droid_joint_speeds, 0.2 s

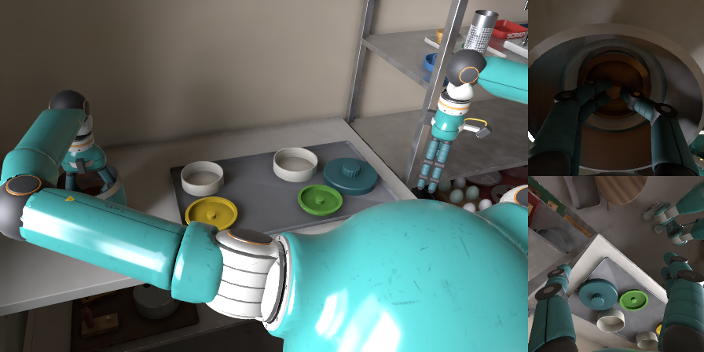R joints 105 90 -52 129 113 -100 -72, 378 -250 986, 0 0 -100, -76 64 0, 126, tips 0 -75 146, 12 74 147, -12 74 147. L joints 88 93 -60 79 -82 90 -82, 520 514 893, 0 1 -100, 0 -100 -1, 11, tips 0 14 144, 12 -14 146, -12 -14 146. Torso joints 384. Base. Camera -294 301 1534, 78 -18 -60, -21 -98 2

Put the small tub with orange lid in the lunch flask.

[0.00, 0.00, 0.00, 0.00, 0.00, 0.00, 0.00, 0.00, 0.000, 0.000, 0.000, 0.000, 0.000, 0.000, 0.000, 0.000, 0.000, -0.04, -0.02, -0.01, 0.00, -0.01, -0.05, 0.00, 1.00, 0.000, 0.000, 0.000, 0.000, 0.000, 0.000, 0.000, 0.000, 0.000, 0.000, 0.000, 0.000, 0.00]
